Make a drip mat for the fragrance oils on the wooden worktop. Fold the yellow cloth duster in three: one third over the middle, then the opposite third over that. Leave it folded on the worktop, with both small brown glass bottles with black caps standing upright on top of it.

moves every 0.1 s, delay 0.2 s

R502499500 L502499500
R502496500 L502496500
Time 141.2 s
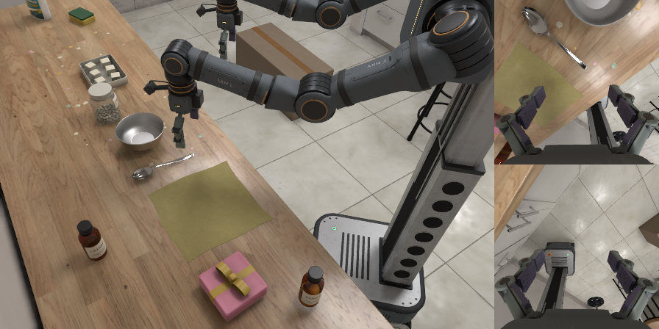C547 R487687558500600500522500597106e566641540 L463685452500600500522500597106e542641435

R502489499e498487500 L502489500e498487501
R501479499e498478500 L501479500e498478500
R501472499e497471500 L502473499e497472500
R502471500e497471501 L502472499e497471500
R502475500e498472501 L502475499e498472500
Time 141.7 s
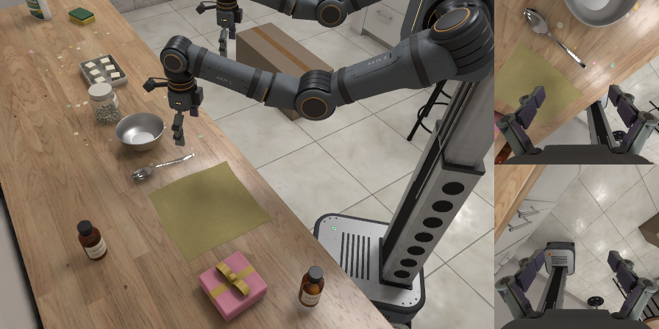C547 R487684558500600500522500597106e566639540 L462681453500600500522500597106e542638435

R502482500e498476500 L501482500e498476501
hold
L502497500
hold
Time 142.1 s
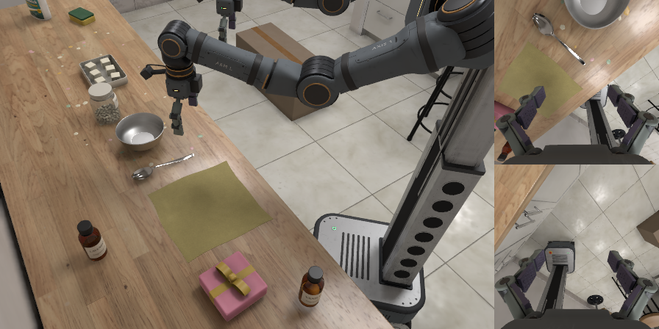C547 R487675558500600500522500598106e566630540 L463673452500600500522500597106e541630435

hold
hold
L508498497500497500486
L515500494500494500460
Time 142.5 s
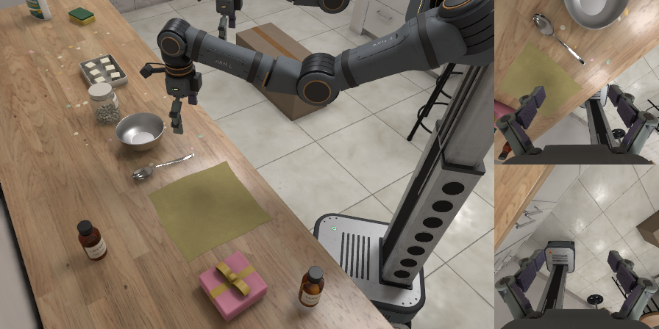C547 R487675558500600500522500598106e566629540 L463672452500600500522500597106e542629435

L524511490500492500460
L530524487500491500460
L532534486500491500460
L531537486500491500460
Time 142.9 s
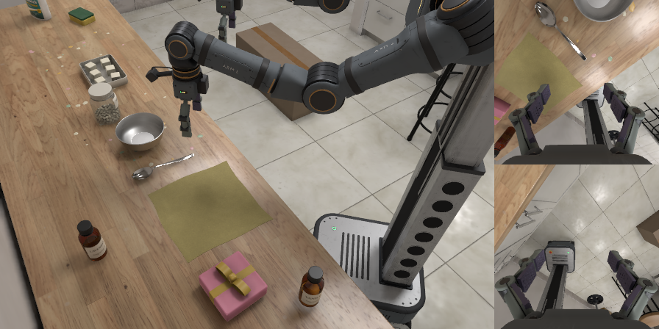C547 R487675558500600500522500598106e566629540 L467673451500600500517500599093e545634433

L529539487500491500466
L527540489500491500500
L522536492500493499500
L516530494500494499500
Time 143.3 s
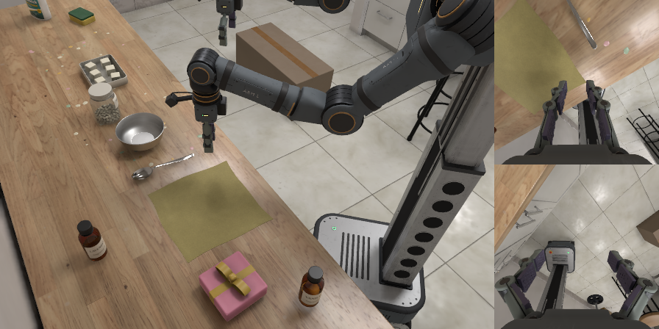C547 R487675558500600500522500597106e566629540 L478688445499600500504500600031e556645429

L509518497
L505508498500498500500
hold
hold
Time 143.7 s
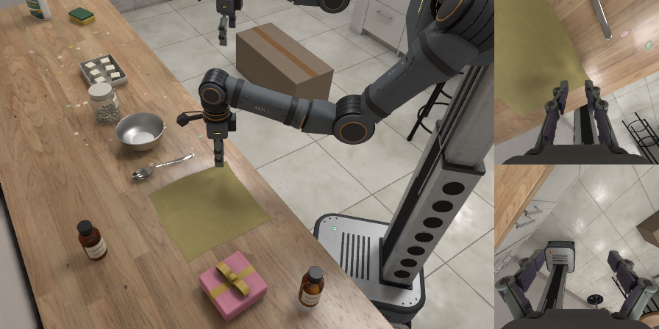C547 R487675558500600500522500597106e566629540 L483698443500600500497500600031e563650427

L501499500
L501501500
L501512500
L501524499
L501528500
